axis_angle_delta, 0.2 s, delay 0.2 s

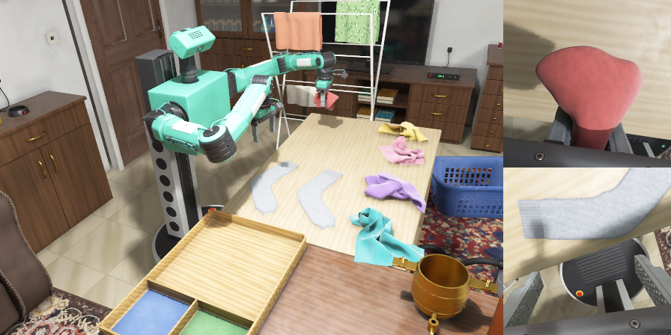R 421 -41 971, -1 0 -100, -19 -98 0, 100. L 518 426 941, 0 0 -100, -1 -100 0, 25. Base. Camera 1079 -1334 1668, -42 75 -51, 89 46 -7

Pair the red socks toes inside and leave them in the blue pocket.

right position: 0.0 0.0 0.0
left position: 0.0 0.0 0.0; gripper: 2.4
base: -0.1 -1.6 -0.1
